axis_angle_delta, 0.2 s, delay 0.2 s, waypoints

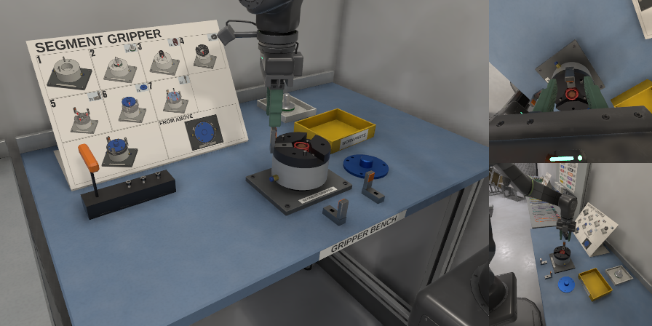R 504 157 159, 0 0 -100, 86 -51 0, 42. Base. Camera -38 579 459, 72 -48 -51, -55 -84 1

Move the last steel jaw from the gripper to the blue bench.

position: 0.0 0.0 -3.5; rotation: 0.21 -0.49 -0.85 0.1
base: 0.0 0.0 0.0
